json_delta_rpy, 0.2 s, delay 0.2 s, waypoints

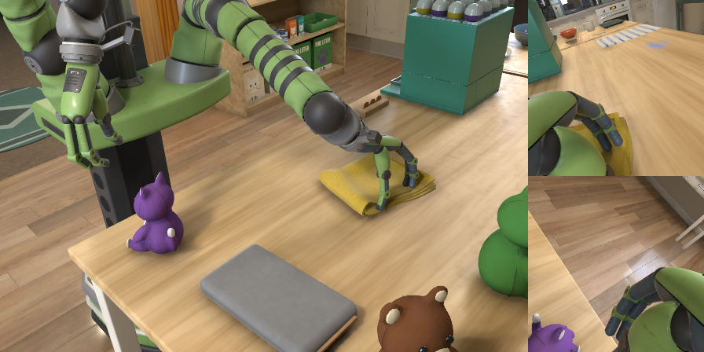R 544 -354 218, -12 23 -97, 43 -87 -26, 43, tips 15 12 146, 23 69 144, 7 70 144. L 840 97 27, 28 8 -96, -5 -99 -10, 82, tips 15 7 143, 23 -89 144, 6 -90 144. Camera 1297 -665 613, -64 56 -53, 69 72 -6

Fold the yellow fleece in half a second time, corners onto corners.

{"right": {"position": {"x": 0.0, "y": -0.4, "z": 0.1}, "grip": 0.37, "thumb": {"thumb_x": 0.1, "thumb_y": -0.1, "thumb_z": 0.0}, "index": {"index_x": 0.2, "index_y": 0.6, "index_z": 0.8}, "middle": {"middle_x": 0.0, "middle_y": 0.3, "middle_z": -0.1}}, "left": {"position": {"x": -0.2, "y": 0.0, "z": -5.1}, "rotation": {"roll": 0.0, "pitch": 0.1, "yaw": 0.0}, "grip": 0.76, "thumb": {"thumb_x": -0.4, "thumb_y": 7.5, "thumb_z": 1.0}, "index": {"index_x": 0.0, "index_y": -7.0, "index_z": 0.0}, "middle": {"middle_x": -1.0, "middle_y": -6.8, "middle_z": 0.8}}}
